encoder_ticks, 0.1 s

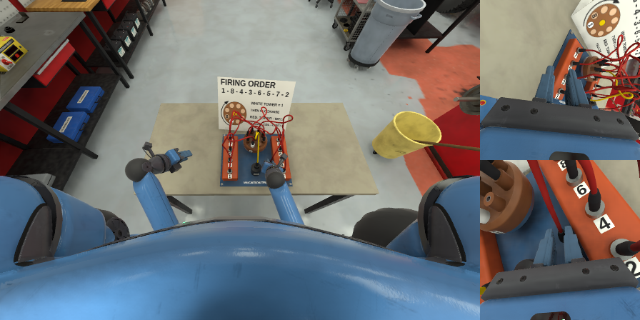R joints -17 -18 110 160 51 45, 473 -161 54, 71 -7 -70, -29 -94 -20, 18. L joints 25 -14 137 35 -92 -163, 430 235 214, 62 -35 -71, 28 -74 61, 23. Torso joints 806. Base. Head 0 63. Camera 93 0 832, 45 0 -89, 0 -100 0
1859,1849,3301,3866,2630,2564,18,2329,1889,3608,2449,998,193,23,806,0,0,2048,2048,2765

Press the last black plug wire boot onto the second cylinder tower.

1855,1849,3288,3860,2619,2574,18,2329,1889,3608,2449,998,193,23,806,0,0,2048,2048,2764
